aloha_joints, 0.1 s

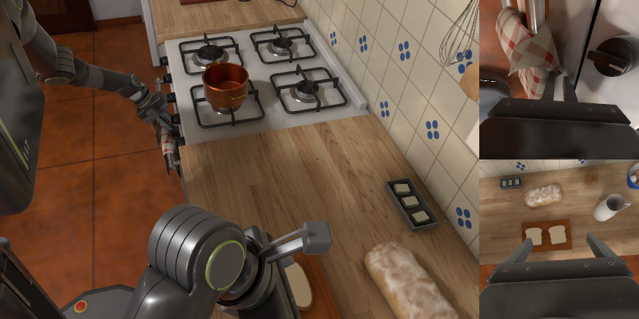R joints 21 67 130 63 -96 41, 477 -375 1276, 53 0 -85, 0 -100 0, 110. L joints -1 35 38 101 -38 11, 374 541 771, 56 -17 -81, 82 0 57, 15. Torso joints 926. Camera 361 -558 1766, 15 65 -74, 97 -23 0
[-0.014, 0.613, 0.662, 1.756, -0.657, 0.193, 0.14, 0.368, 1.172, 2.269, 1.106, -1.681, 0.716, 1.00, 0.926]

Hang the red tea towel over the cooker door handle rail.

[-0.017, 0.615, 0.664, 1.772, -0.658, 0.181, 0.20, 0.367, 1.173, 2.269, 1.107, -1.680, 0.717, 1.00, 0.926]
